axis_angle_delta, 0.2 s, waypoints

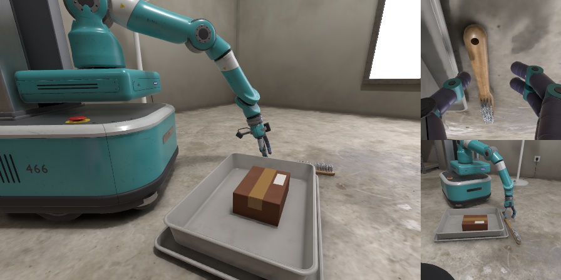R 576 131 47, 34 -11 -93, 31 95 0, 40, tips 0 -28 122, 10 27 124, -10 26 123. Camera 388 -592 333, -4 95 -30, 100 3 -2

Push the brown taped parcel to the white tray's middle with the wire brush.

position: -0.1 0.0 -0.2; gripper: 4.0; thumb: 0.0 -0.1 0.0; index: 0.0 0.0 0.0; middle: 0.0 0.1 -0.1
